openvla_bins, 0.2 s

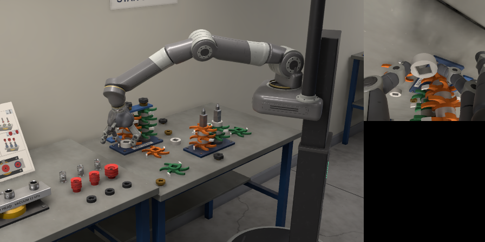R -250 88 2055, 8 79 61, -91 -19 36, 46, tips 0 -37 176, 30 100 174, 0 33 178, -30 105 172. Base. Camera 903, 1 -94 -35

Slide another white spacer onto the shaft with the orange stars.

136 98 112 128 128 128 53 128 128 128 128 128 128 128 128 128 128 129 127 128 128 128
